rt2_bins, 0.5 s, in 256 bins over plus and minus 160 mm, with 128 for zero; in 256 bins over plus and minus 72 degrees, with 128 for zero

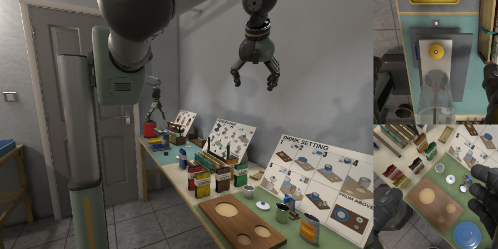R 415 -422 1322, 45 45 -77, 71 -71 0, 79, tips 0 -49 145, 23 47 146, 0 47 147, -23 48 147. L 406 677 1053, -1 0 -100, 100 -9 -1, 123, tips 0 69 147, 23 -92 137, 0 -71 148, -23 -98 134. Base. Camera -33 -860 1296, 42 89 -19, 90 -43 -1

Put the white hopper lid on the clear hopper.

0 128 128 128 128 128 128 95 128 128 128 128 128 128 128 128 128 128 128 128 128 121 135 135 122 125 11 128 124 128 128 123 124 128 134 128 128 127 127 128 128 128
